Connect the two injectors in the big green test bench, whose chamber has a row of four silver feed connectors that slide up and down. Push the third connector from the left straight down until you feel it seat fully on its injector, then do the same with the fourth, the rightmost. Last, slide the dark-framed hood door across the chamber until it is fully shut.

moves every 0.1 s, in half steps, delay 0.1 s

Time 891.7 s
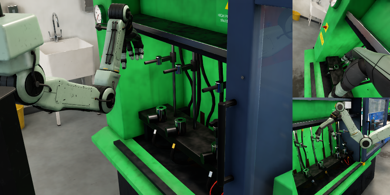C522 R476609630500600501528499596115t519487648i527625649m505626650r484626645e451622555

hold
R509502489502506496500
R522506476507514491500
R533508465511520487500
R540508458510524483500
R542510456510526481500
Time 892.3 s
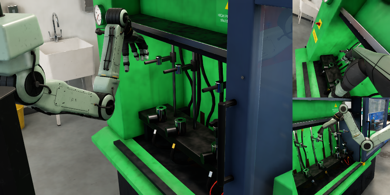C522 R482610625508599507539491592115t519487648i527625649m505626650r484626645e450627552

R542512456510528481500
R540512458510528481500
R540512458510526481500
R540510458512526481500
R542510458512528481500
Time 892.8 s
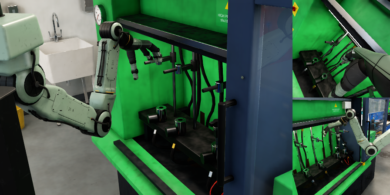C522 R494613613528595513558473577115t519487648i527625649m505626650r484626645e446640543

R542510458510528481500
R540510460510526481500
R540512460510526481500
R540512460510528481500
R540512460512528481500
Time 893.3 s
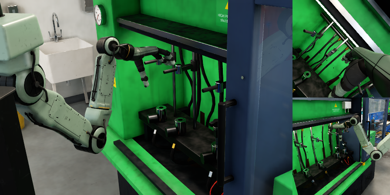C522 R507616601547587514569454556115t519487648i527625649m505626650r484626645e442651534

R540512460512528481500
R540512460512528481500
R540512460510526481500
R542512460510526481500
R544514461512528483500
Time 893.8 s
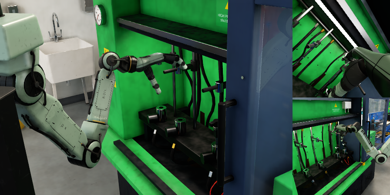C522 R519618589564576509571437532115t519487648i527625649m505626650r484626645e437659524

R549518465512528483500
R551520467510526481500
R556522472510526481500
R562524476512526481500
R560524480510524483500
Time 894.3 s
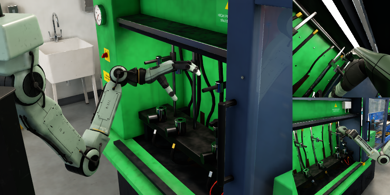C522 R534623580577563499563423506115t519487648i527625649m505626650r484626645e436663517

R551522489507520487500
R536514494505512491500
R514506499
hold
hold
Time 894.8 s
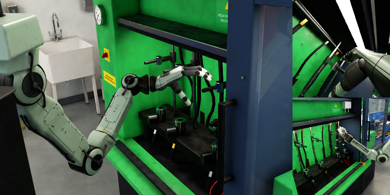C522 R544627577582557493557418494115t519487648i527625649m505626650r484626645e439662517

R498504500
R502522500
R504538500
R502544500
R500548498
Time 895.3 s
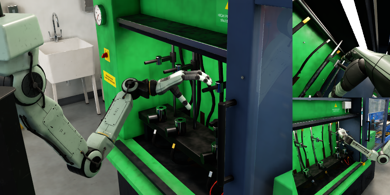C522 R544632577582557493556418494115t519487648i527625649m505626650r484626645e438663516

R500556498
R500566500500502500500
R502578502m500494501
R502580502500500502500m499492502
R502580500m500491502
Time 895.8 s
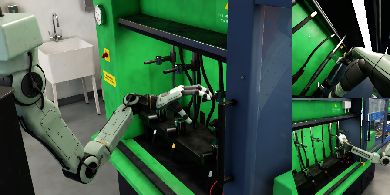C522 R544649577583556492555417494115t519487648i527625649m505631648r484626645e435665511

R502576498m500491502
R502564500m500490502
R502550500m500490502
R502542500
R500536500m500491501
